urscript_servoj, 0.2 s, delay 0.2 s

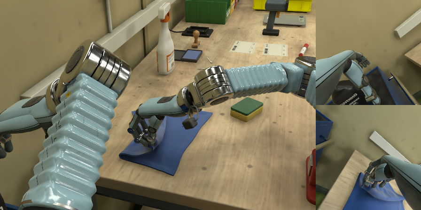R joints 29 80 -14 130 46 -76 62, 521 -299 81, 1 0 -100, 99 -17 1, 0, tips 15 80 125, 25 93 127, 6 95 127, -11 90 122, -28 92 106. L joints 94 37 -49 95 48 -98 66, 619 -15 229, 0 0 -100, -100 0 0, 108, tips 16 -23 126, 25 -155 127, 6 -155 127, -11 -156 122, -28 -156 103. Torso joints 352. Camera 234 366 605, 31 -81 -50, -94 -34 -4
servoj([0.5006, 1.4031, -0.2474, 2.2646, 0.7960, -1.3205, 1.0826]) # right
rq_move(255) # right
set_thumb([0.015, 0.080, 0.125]) # right
set_index([0.025, 0.093, 0.127]) # right
set_middle([0.006, 0.095, 0.127]) # right
set_ring([-0.011, 0.090, 0.122]) # right
set_little([-0.028, 0.092, 0.106]) # right
servoj([1.6343, 0.6398, -0.8530, 1.6659, 0.8315, -1.7146, 1.1470]) # left
rq_move(0) # left
set_thumb([0.016, -0.023, 0.126]) # left
set_index([0.025, -0.155, 0.127]) # left
set_middle([0.006, -0.155, 0.127]) # left
set_ring([-0.011, -0.156, 0.122]) # left
set_little([-0.028, -0.156, 0.103]) # left
set_torso([0.352])

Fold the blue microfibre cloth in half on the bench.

servoj([0.4386, 1.4188, -0.2294, 2.3139, 0.7802, -1.3140, 1.1174]) # right
set_thumb([0.018, 0.099, 0.117]) # right
set_index([0.022, 0.082, 0.123]) # right
set_middle([0.006, 0.088, 0.125]) # right
set_ring([-0.011, 0.091, 0.123]) # right
set_little([-0.028, 0.093, 0.106]) # right
servoj([1.6340, 0.6400, -0.8538, 1.6677, 0.8298, -1.7153, 1.1484]) # left
